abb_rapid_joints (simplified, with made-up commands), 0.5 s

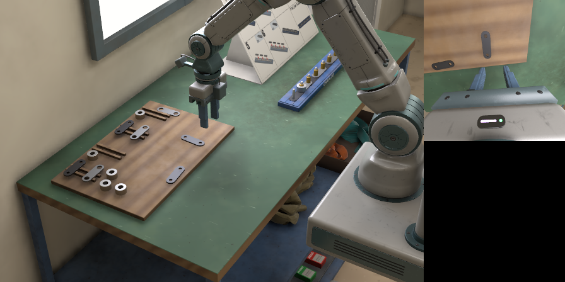R joints -9 29 -7 106 5 45 -1, 546 26 90, -2 0 -100, -1 -100 0, 41. Torso joints 494. Base. Camera -254 1257 1058, 44 -69 -58, -85 -53 -2
MoveAbsJ [-8.6,29.4,-7.2,106.4,5.0,45.4,-0.8], v10, fine, tool0;
g_MoveTo 40.7;
Set_torso [493.7];
Set_base [0.0,0.0,0.0];

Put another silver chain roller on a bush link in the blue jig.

MoveAbsJ [-19.2,35.4,-5.7,95.2,4.8,50.3,11.8], v300, fine, tool0;
Set_base [0.1,0.0,0.0];
